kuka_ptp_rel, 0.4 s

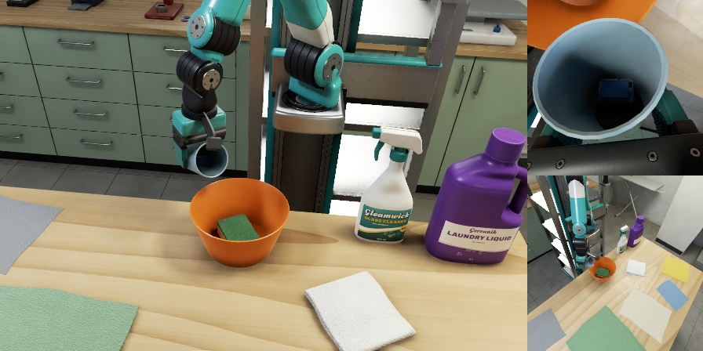R joints 42 20 135 4 24 99, 454 -327 159, -4 -6 -100, 61 -79 2, 68. Torso joints 755. Camera 1248 -140 694, -81 -5 -59, -9 100 4

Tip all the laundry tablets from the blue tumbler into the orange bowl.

PTP_REL {A1 -6.51, A2 -0.05, A3 0.68, A4 4.97, A5 1.86, A6 2.53}
GRIP(57.6)
